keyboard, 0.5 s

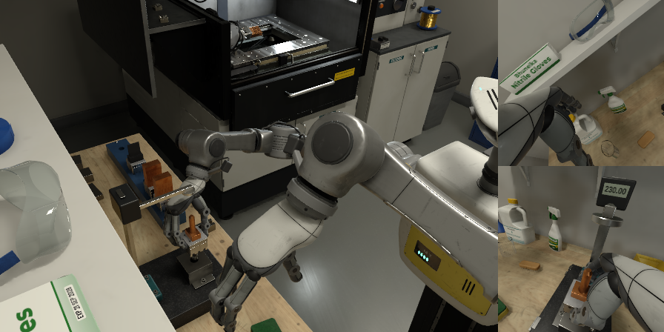R -126 805 793, 24 91 -34, -82 0 -58, 47, tips 14 20 134, 25 83 135, 6 83 135, -11 84 131. L 19 502 396, 0 100 0, 83 0 56, 104, tips 9 10 133, 25 -112 135, 7 -113 135, -11 -113 131. Camera 987, 1 59 81, 100 -1 0

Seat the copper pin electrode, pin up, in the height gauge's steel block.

R> a3 f3 w3 e1 x15 thumb -1 0 0
